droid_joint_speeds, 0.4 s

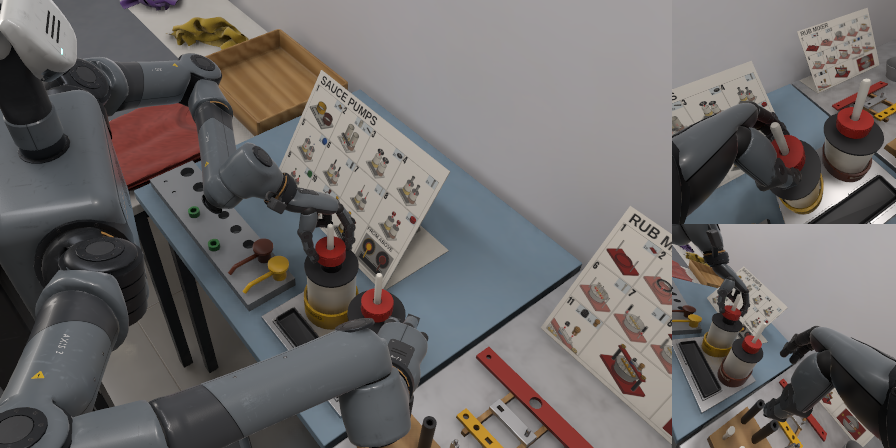R joints 80 128 -88 126 152 -42 -58, 431 -355 1143, 12 24 -96, 68 68 26, 73, tips 16 2 123, 28 91 125, 6 91 124, -13 40 66. L joints 52 44 -75 134 18 -85 116, 450 -52 1056, 6 -38 -92, -99 -17 0, 48, tips 17 -14 124, 26 -78 125, 6 -78 125, -14 -43 56. Torso joints 757. Base. Camera 195 -784 1967, 23 63 -74, 94 -35 0

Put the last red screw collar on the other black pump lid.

[0.00, 0.00, 0.00, 0.00, 0.00, 0.00, 0.00, 0.25, 0.000, 0.000, 0.000, 0.000, 0.000, 0.000, 0.000, 0.000, 0.000, 0.000, 0.000, 0.000, -0.02, -0.01, -0.03, -0.04, -0.05, 0.03, 0.00, 0.65, 0.000, 0.000, 0.000, 0.000, 0.000, 0.000, 0.000, 0.000, 0.000, 0.000, 0.000, 0.000, 0.000, 0.000, 0.000, 0.000]
